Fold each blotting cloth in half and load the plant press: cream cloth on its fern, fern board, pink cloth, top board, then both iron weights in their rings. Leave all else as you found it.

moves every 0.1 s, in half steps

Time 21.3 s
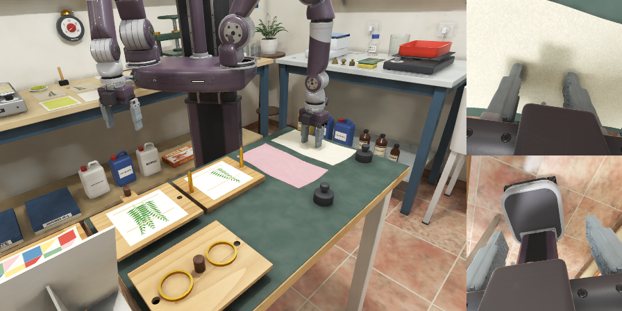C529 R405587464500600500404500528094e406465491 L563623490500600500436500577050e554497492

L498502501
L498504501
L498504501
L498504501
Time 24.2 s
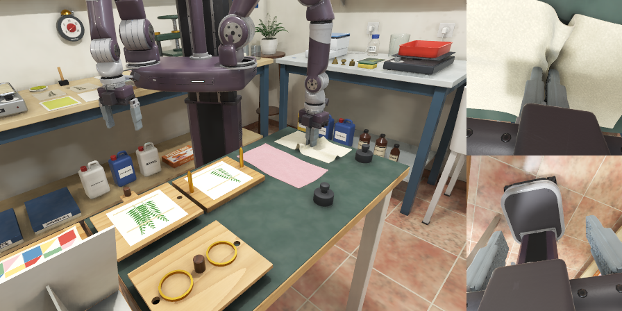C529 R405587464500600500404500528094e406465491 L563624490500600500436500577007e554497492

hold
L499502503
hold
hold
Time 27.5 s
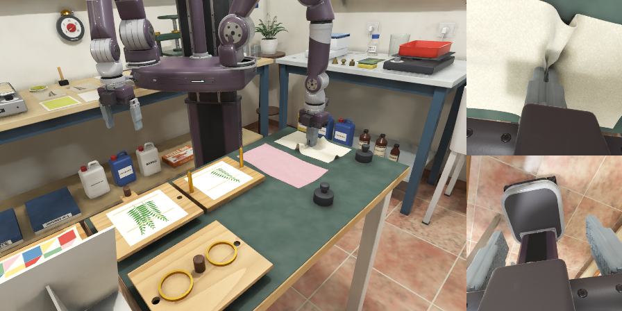C529 R405587464500600500404500528094e406465491 L563624490500600500436500577003e554497492

hold
L498502501
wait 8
L498504501
hold
L498502501
hold
hold
hold
hold
hold
hold
L498504501
hold
L498502501
hold
hold
hold
hold
hold
L499494503
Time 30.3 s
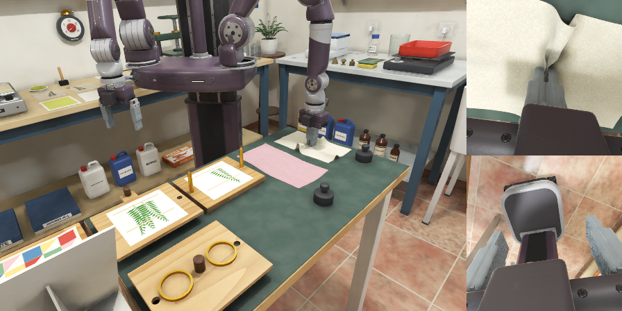C529 R405587464500600500404500528094e406465491 L563624490500600500436500577003e554497492

L497482504
L498466501
L497454499
L498450501
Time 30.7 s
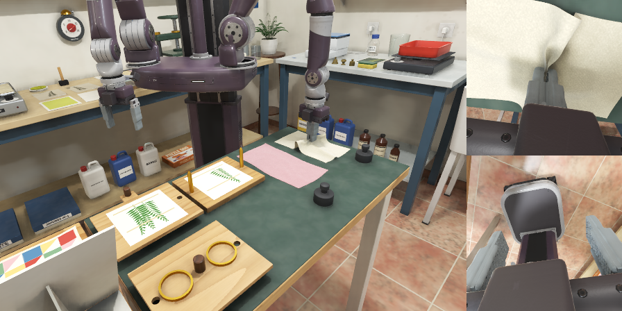C529 R405587464500600500404500528094e406465491 L563617490500600500436500577003e553491492

L500452500498500501500
L500452500
L500452500
L500450500
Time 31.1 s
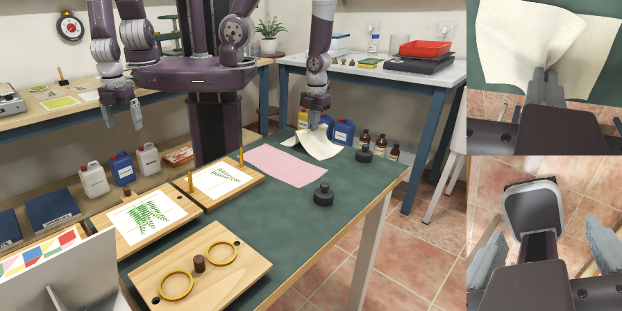C529 R405587464500600500404500528094e406465491 L563607490500600499436500577003e555480492

L497450499
L496454500
L496458500
L496464502
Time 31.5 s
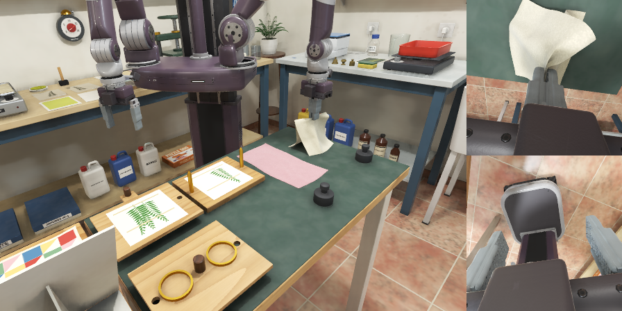C529 R405587464500600500404500528094e406465491 L563597490500600500436501577003e554470492

L496470500
L496474497
Re500500500 L496472497e482478505
L498466496e463474510
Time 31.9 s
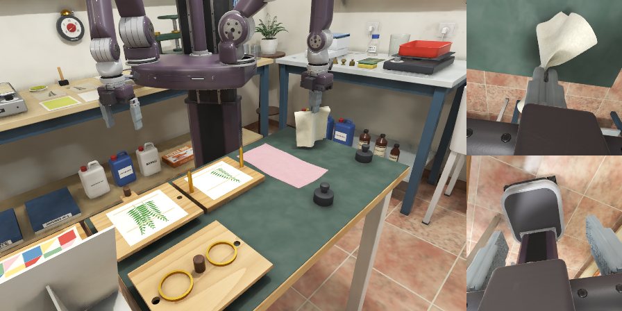C529 R405587464500600500404500528094e406465490 L563591489500600500436500577003e552464492

L492456493
L490452485
L485462476
L483470466
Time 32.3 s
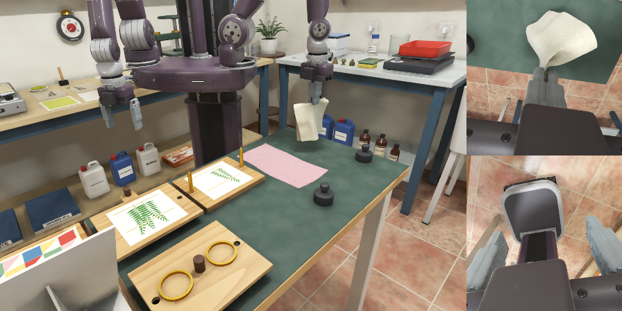C529 R405587464500600500404500528094e406466491 L561582486500600499436501577003e542458492

L481476463
L478482462500498500500
L477486460
L475490461e474496480
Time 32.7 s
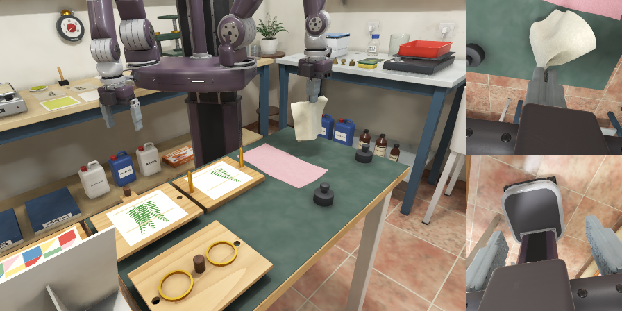C529 R405587464500600500404500528094e406466491 L557578477500600500436500576003e535455488

L475494461e478500480
L475496459e482500478
L475498459
L475500459
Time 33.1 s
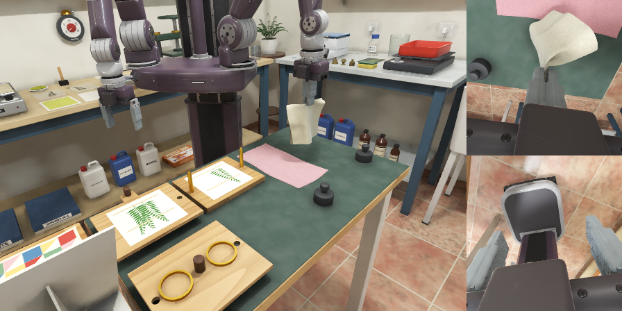C529 R405587464500600500404500528094e406466491 L552577469500600500436500577003e531455483

L475500459498498501500
L475500459
L475500459
L473498460
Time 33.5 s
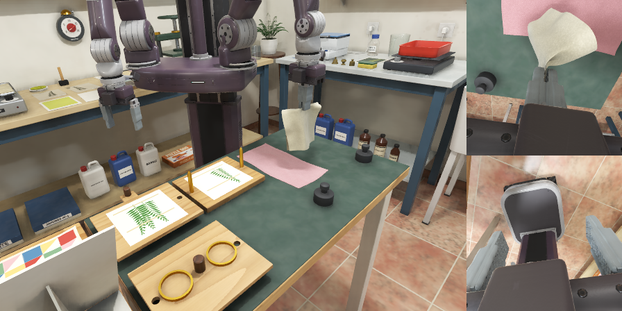C529 R405587464500600500404500528094e406466491 L547578459500600500435500576003e528455478

L473496460
L475496459
L475498459498498501500
L476500463
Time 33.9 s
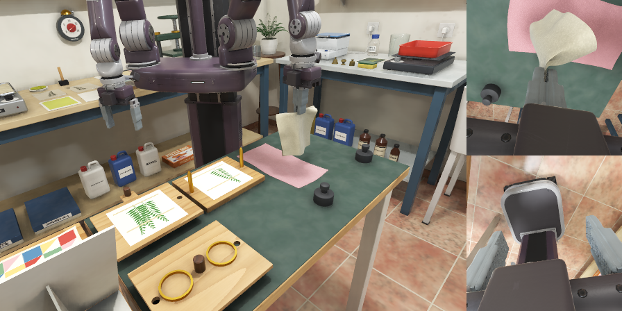C529 R405587464500600500404500528094e406466491 L541577450500600500434500576003e524456473

L478500466
L483498475
L485498483
L489498492
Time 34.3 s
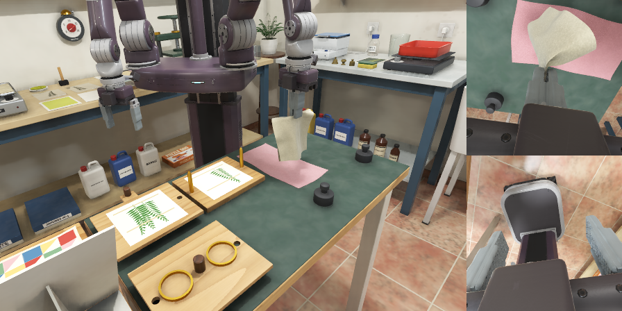C529 R405587464500600500404500528094e406466491 L537577444500600500434500575003e521457470

hold
hold
hold
hold
